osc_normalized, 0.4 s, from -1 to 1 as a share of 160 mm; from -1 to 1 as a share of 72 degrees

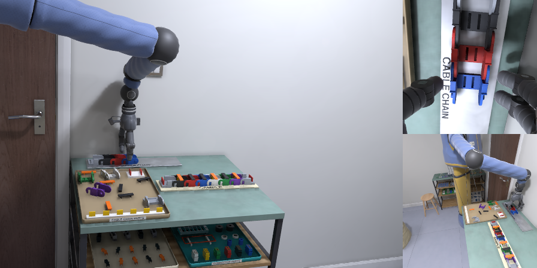R 799 -191 57, 2 0 -100, 62 78 1, 73, tips 0 -48 177, 15 47 178, -15 47 178. Base. Camera -618 -1372 717, 83 48 -29, 52 -85 10

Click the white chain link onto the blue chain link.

[-0.181, -0.057, 0.090, -0.005, 0.003, 0.242, 0.04, 0.000, 0.000, 0.000, 0.000, 0.000, 0.000, 0.000, 0.000, 0.000, 0.000, 0.000, 0.000]
